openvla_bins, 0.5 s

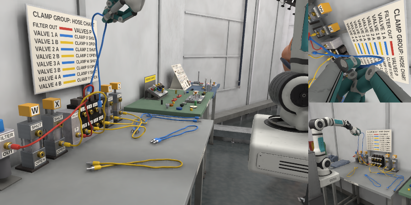R -157 -283 779, -78 48 40, 16 -45 88, 15, tips 0 -10 148, -20 7 93, 16 21 147, -6 8 146, 12 4 124. Base. Camera 393, 1 -98 -22

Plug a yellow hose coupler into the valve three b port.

139 131 151 128 136 128 0 128 128 128 128 128 128 128 128 128 128 128 128 128 128 128 128 128 128
